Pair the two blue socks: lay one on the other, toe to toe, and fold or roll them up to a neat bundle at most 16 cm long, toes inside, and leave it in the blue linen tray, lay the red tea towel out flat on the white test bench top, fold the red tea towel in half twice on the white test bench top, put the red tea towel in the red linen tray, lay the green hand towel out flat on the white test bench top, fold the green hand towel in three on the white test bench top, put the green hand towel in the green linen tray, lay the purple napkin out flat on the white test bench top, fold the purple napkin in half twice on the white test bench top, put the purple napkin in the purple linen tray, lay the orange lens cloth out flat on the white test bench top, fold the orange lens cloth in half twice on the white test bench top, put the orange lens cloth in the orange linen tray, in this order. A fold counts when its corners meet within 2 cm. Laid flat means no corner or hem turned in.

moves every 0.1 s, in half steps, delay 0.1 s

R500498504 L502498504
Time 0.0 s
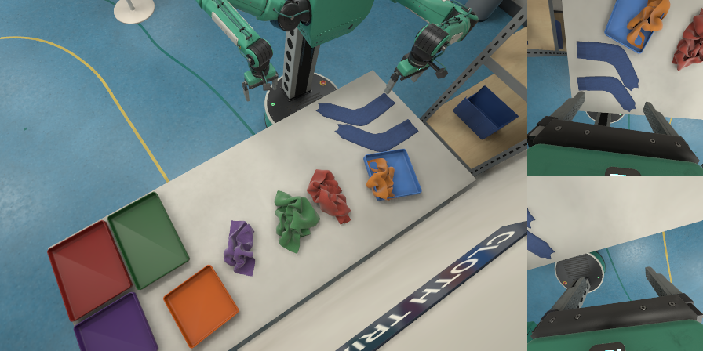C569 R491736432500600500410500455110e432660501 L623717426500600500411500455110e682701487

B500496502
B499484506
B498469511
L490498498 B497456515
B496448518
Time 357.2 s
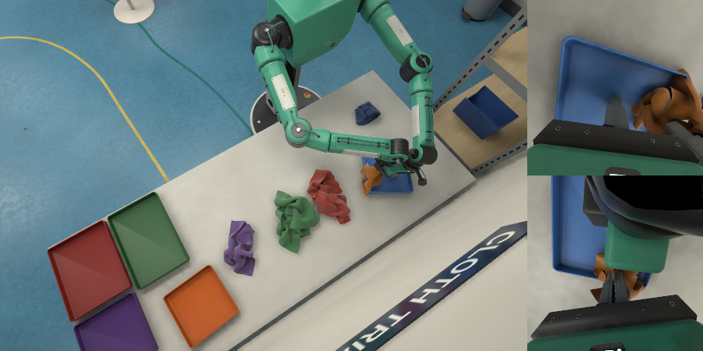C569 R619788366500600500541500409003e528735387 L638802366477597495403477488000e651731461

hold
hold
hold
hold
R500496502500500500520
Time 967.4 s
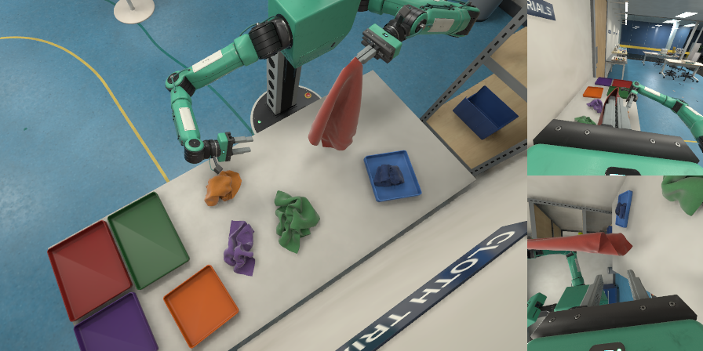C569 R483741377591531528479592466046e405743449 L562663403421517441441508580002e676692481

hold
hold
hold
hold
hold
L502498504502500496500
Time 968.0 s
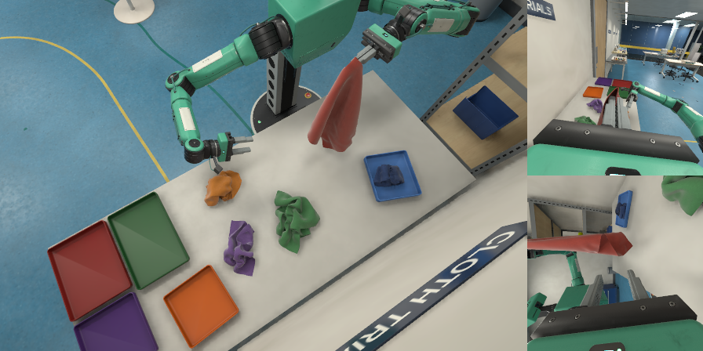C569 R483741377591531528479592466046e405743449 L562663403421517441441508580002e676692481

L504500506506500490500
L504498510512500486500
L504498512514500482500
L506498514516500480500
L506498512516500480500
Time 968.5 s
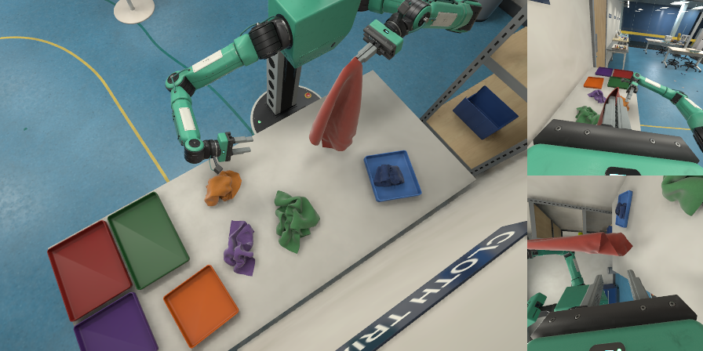C569 R483741377591531528479592466046e405743449 L562663404424531443442508581002e675687481

L506500512516502480500
L506500512516502478500e482460496
L506498512516500480500e480458498
L506498512516500480500e478460496
L506500512516500480500
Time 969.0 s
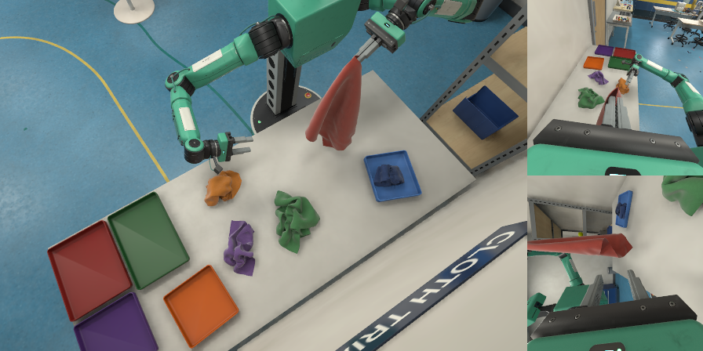C569 R483741377591531528479592466046e405743449 L564664406433555451444506583002e669675481

L504498510516500480500
L504500512514500480500
L506500512514500480500
L506498512516500480500
L506498512516500480500
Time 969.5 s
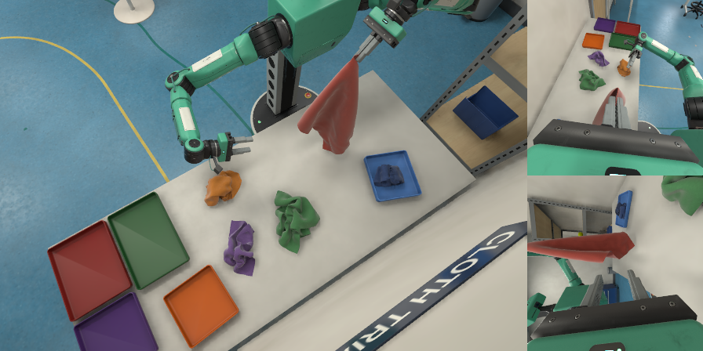C569 R483741377591531528479592466046e405743449 L565664409445573460445504584002e662666479

L506500512516502480500
L506500512516502480500
L506500512516500480500
L506498512516500480500e460468496
L506498512516500478500
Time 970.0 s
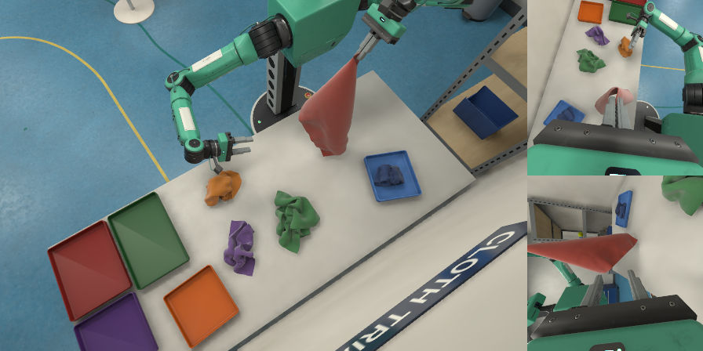C569 R483741377591531528479592466046e405743449 L567664410458586472446502584002e656661478

L504498512514500480500
L504500510512500484500
L504500508508500488500
L504498506504500494500
hold
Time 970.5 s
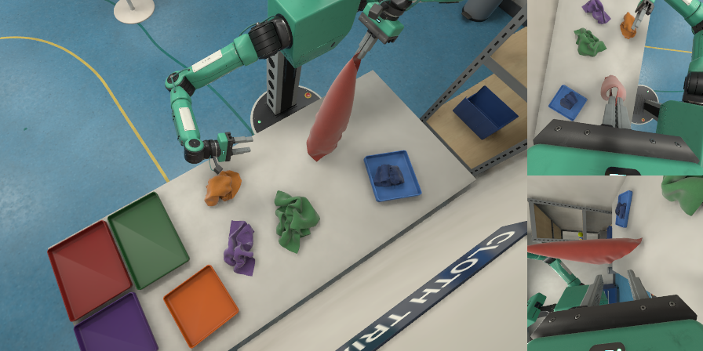C569 R483741377591531528479592466046e405743449 L567664412471594481447500585002e647655477

hold
hold
hold
hold
hold
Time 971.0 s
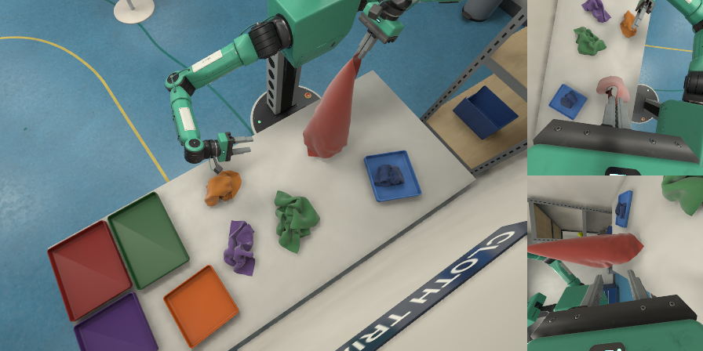C569 R483741377591531528479592466046e405743449 L568664412471594482447500585002e647654477

hold
hold
hold
hold
hold
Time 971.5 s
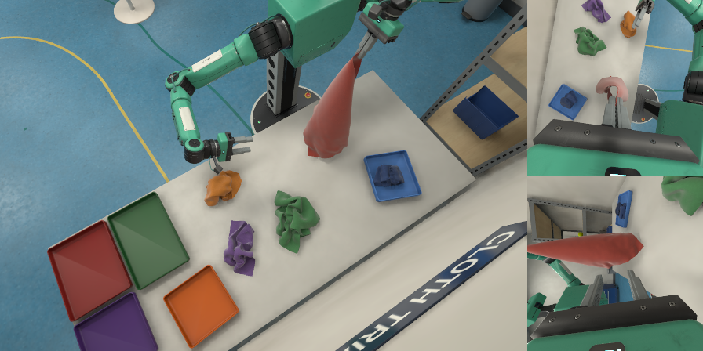C569 R483741377591531528479592466046e405743449 L568664412471594482447500585002e647654477

hold
hold
hold
hold
hold
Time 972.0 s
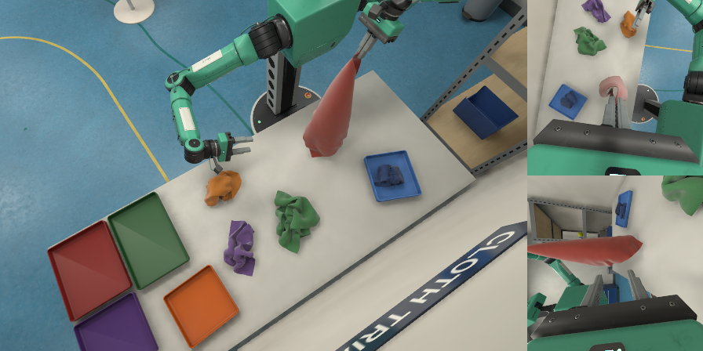C569 R483741377591531528479592466046e405743449 L568664412471594482447500585002e647654477

hold
hold
hold
hold
hold
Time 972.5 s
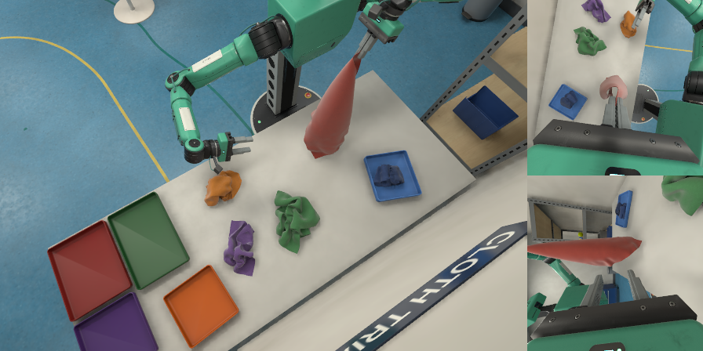C569 R483741377591531528479592466046e405743449 L568664412471594482447500585002e647654477

hold
hold
hold
hold
hold
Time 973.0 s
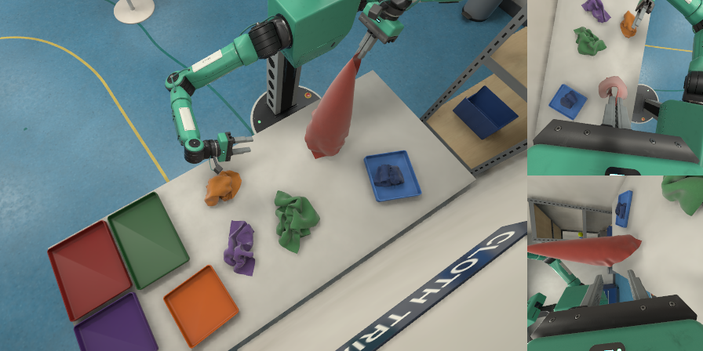C569 R483741377591531528479592466046e405743449 L568664412471594482447500585002e647654477

hold
hold
hold
hold
hold
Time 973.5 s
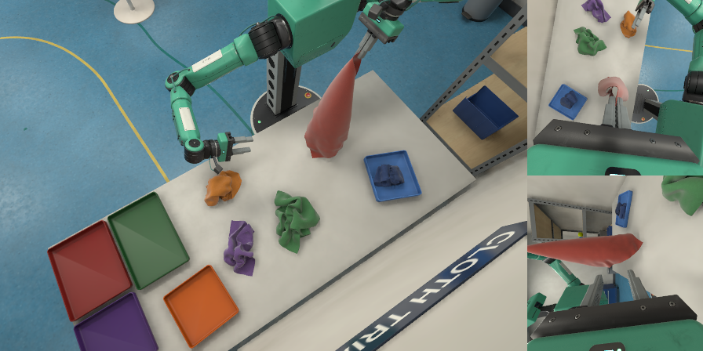C569 R483741377591531528479592466046e405743449 L568664412471594482447500585002e647654477

hold
hold
hold
hold
hold
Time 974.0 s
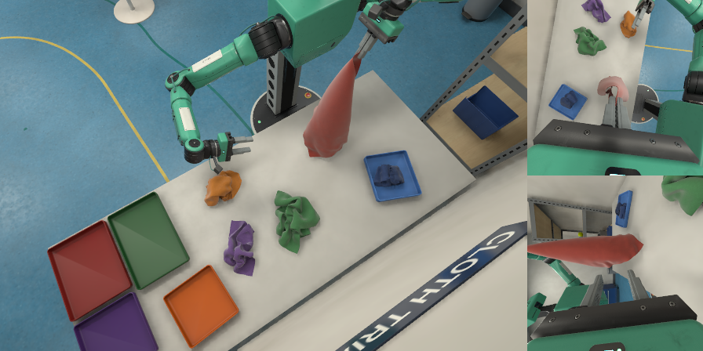C569 R483741377591531528479592466046e405743449 L568664412471594482447500585002e647654477

hold
hold
hold
hold
hold
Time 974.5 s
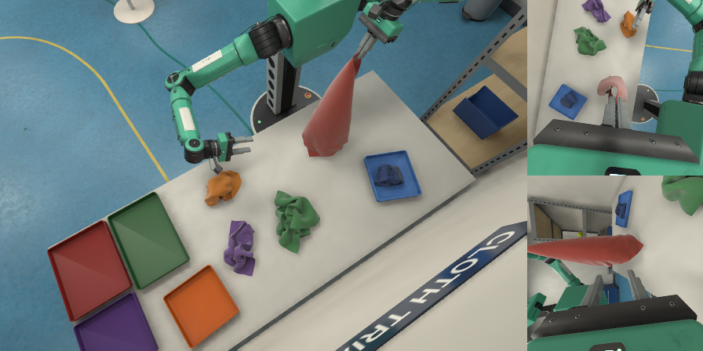C569 R483741377591531528479592466046e405743449 L568664412471594482447500585002e647654477

L500498504502494502500
L500498504504486502500
L502498504506478502500
L502498504508470504500
L502496504510468504500e494486508
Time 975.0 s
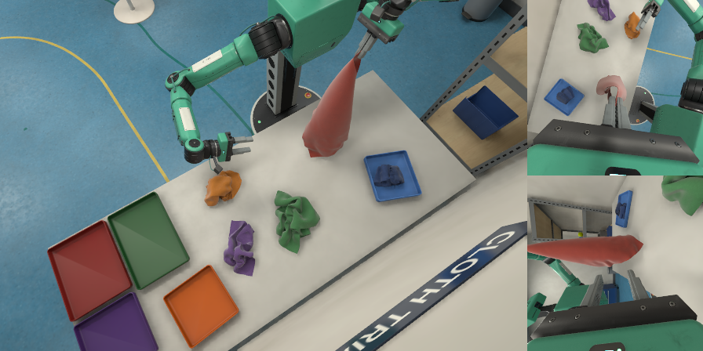C569 R483741377591531528479592466046e405743449 L568665412472594481434495575002e646653478

L502496504510468504500
L502496506510466504500
L502498504510466504500
L502498504510468504500
L502498504510468504500
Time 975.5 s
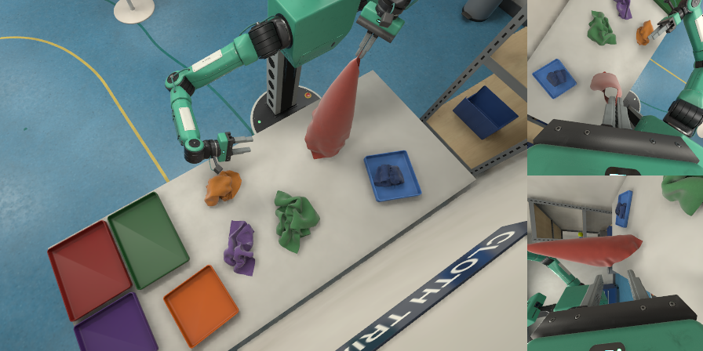C569 R483741377591531528479592466046e405743449 L568664412474595482417487554002e645650479

L502498506508466504500e492486508
L502496506508466504500e492484510
L502496506510468504500e492488506
L502496504510468506500e490490504
L502498502510466504500
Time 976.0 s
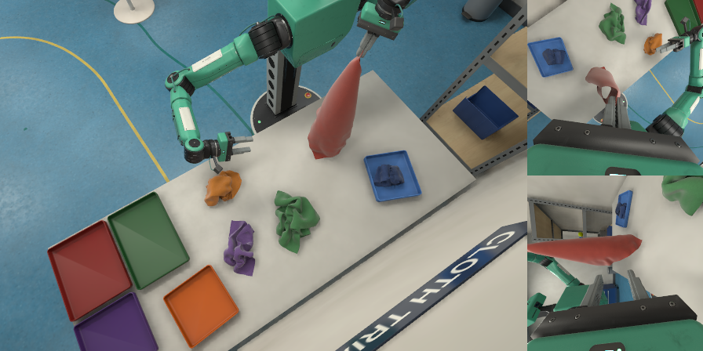C569 R483741377591531528479592466046e405743449 L568664413476596483405480525002e644647482

L502498504508466504500
L500498506508468504500
L502498504510468504500
L502498504510466504500
R500498502 L502496504510466504500
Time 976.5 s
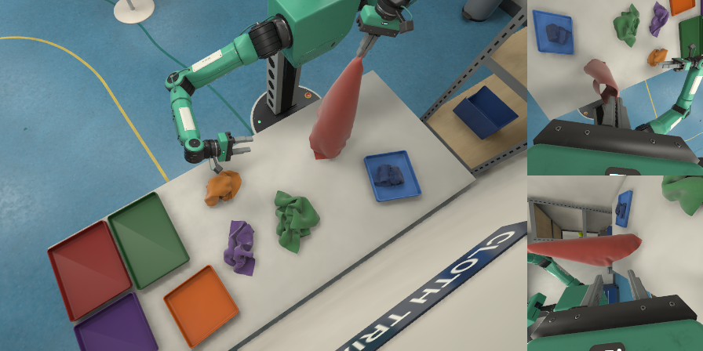C569 R483741377591531528479592466046e405743449 L568664413477596485403476493002e642644483

L502496504508468504500e490486506
L502498504508468504500e490486508
L502498506508468504500
L502498506508466504500
L502496504508466504500
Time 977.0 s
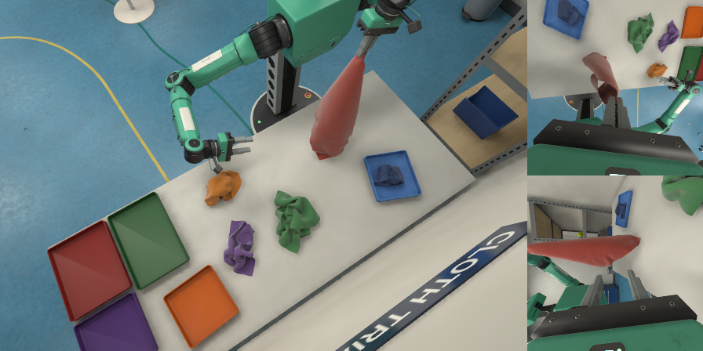C569 R483741377591531528479592466046e405743449 L569664413478597486411474462002e641641485

L502498504508466504500
L502498504508466504500
L502498504508468502500e486488508
L502496504506468502500e486486510
L500496504506466504500e488488508
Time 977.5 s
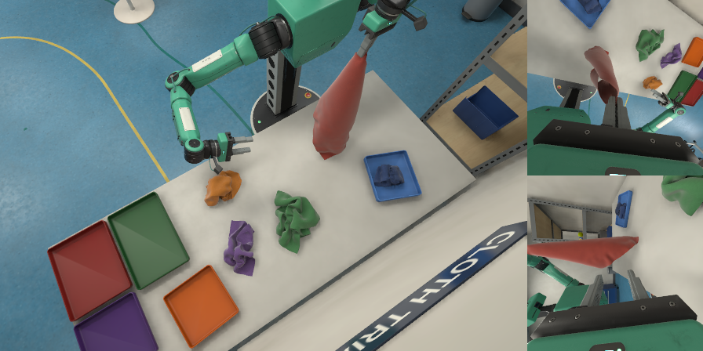C569 R483741377591531528479592466046e405743449 L569664413480597487430476432002e638638488

L502498504508466504500
L504498504508466504500
L502498504506466502500
L502498506506466502500
L502496506508466504500
